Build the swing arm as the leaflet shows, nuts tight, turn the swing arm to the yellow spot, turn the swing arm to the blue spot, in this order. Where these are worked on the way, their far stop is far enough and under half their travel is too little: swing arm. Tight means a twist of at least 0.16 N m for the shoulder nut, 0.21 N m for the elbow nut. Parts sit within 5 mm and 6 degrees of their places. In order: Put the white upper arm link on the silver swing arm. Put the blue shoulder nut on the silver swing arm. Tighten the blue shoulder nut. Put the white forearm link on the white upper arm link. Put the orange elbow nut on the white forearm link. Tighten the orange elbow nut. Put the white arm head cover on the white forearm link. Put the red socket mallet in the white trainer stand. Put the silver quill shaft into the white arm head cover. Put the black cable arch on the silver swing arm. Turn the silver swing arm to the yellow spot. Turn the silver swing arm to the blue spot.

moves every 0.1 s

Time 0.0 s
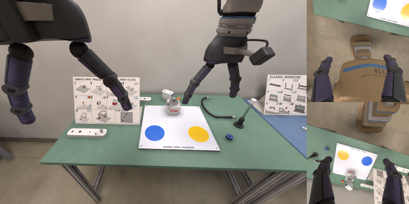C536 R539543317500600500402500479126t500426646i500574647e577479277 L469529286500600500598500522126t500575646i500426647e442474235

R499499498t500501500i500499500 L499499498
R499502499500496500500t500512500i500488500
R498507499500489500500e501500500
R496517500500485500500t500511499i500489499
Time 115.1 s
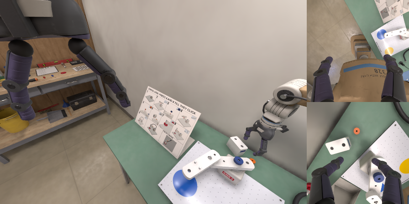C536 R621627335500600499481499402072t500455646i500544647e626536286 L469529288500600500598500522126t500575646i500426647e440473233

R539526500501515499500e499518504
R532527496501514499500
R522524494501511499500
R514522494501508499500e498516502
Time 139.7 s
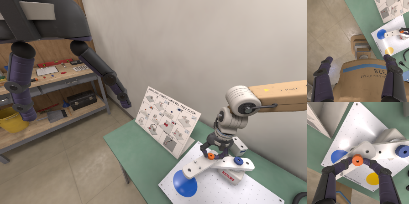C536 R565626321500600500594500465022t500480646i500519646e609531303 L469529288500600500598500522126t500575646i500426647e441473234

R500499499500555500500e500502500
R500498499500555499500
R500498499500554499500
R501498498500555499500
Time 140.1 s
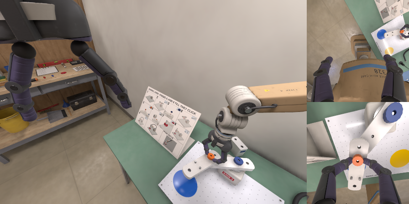C536 R565626321500600500539500408022t500480646i500519646e609532303 L469529288500600500598500522126t500575646i500426647e441473234

R501498498500556499500
R501499498500554499500e499501501
R501499498500554500500
R501498499500554500500
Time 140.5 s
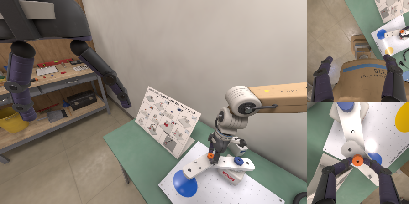C536 R565626321500600500459500409022t500480646i500519646e610534302 L469529288500600500598500522126t500575646i500426647e441473233

R501498498500555500500
R501499498500556499500e498501502
R500499498499556499500
R500499498500555500500
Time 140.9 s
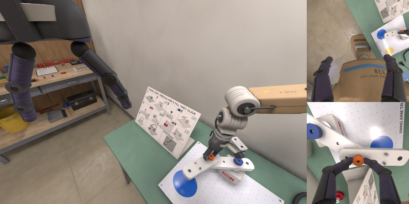C536 R565626321500600500406500467022t500481646i500520646e609535303 L469530288500600500598500522126t500575646i500426647e440473234

R500499498500556500500
R499498498500556500500e496495502
R499498498500554500500
R499498499500554500500e498497501
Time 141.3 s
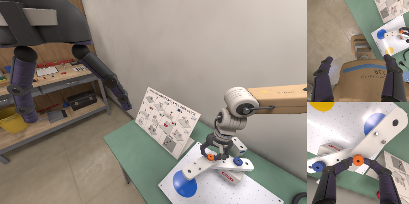C536 R565627320500600500407500538022t500481646i500520646e609535303 L469530288500600500598500521126t500575646i500426647e439473234

R499498499500555500500 Le504503500
R499499499500554500500
R499499498500554500500
R499498498500551500500e500501500
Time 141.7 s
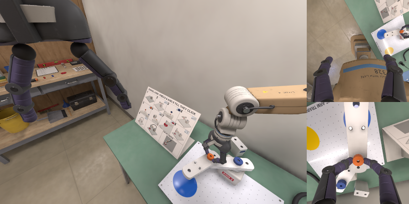C536 R565626321500600500464500593022t500481646i500520646e609536303 L469530288500600500598500522126t500575646i500426647e440473234

R499498499500533500500
hold
hold
hold
hold
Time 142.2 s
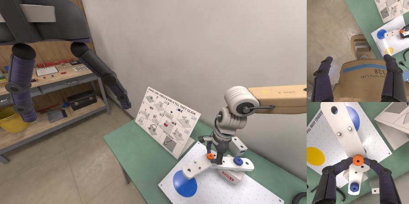C536 R565626321500600500502500600022t500481646i500520646e609536303 L469530288500600500598500522126t500575646i500426647e440473234

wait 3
R498498499t500508497i500488496
R498497499500495500500t500501500i500499500
R498495499500476500500t500498500i500502500
R498494499500456500500t500496500i500504500
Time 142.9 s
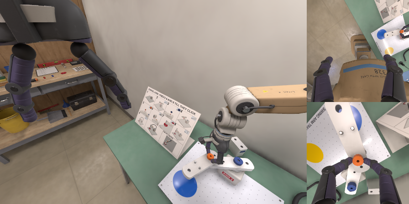C536 R564626321500600500486500599025t500479646i500521647e609535303 L469530288500600500598500522126t500575646i500426647e440473234

R499496498500447500500t500493500i500507500
R500498498500445500500t500493500e499495500
R500498498500446500500t500496500i500504500
R500498499500445500500
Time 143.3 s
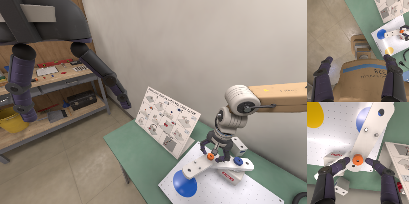C536 R564625320500600500419500558039t500472646i500527647e609534303 L469530288500600500598500522126t500575646i500426647e440473234

R500498499500446500500
R499499499501445500500e497496501
R499499499501444500500
R499498499500444500500
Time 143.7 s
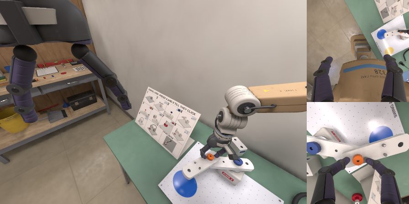C536 R565626321500600500402500481039t500472646i500528647e609533303 L469530288500600500598500521126t500575646i500426647e439473234

R499498498500445500500
R500499499500446500500
R500499499500445500500e498496500
R500498498501445500500
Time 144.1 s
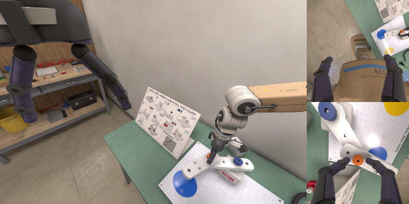C536 R565626321500600499438499421039t500472646i500528647e609532303 L469530288500600500598500522126t500575646i500426647e440474234

R499497499501445500500
R499497499500445499500
R499498499500444500500e497495501
R499498499500446500500
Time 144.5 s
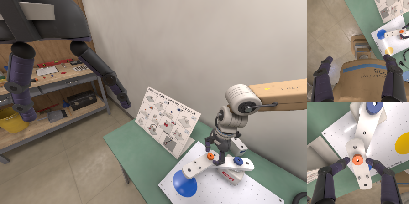C536 R565625321500600500526500403039t500472646i500528647e608530303 L469529288500600500598500522126t500575646i500426647e440473234

R500499499501445500500
R500499499501446500500
R499499498500445500500e498496501
R499499498500446500500
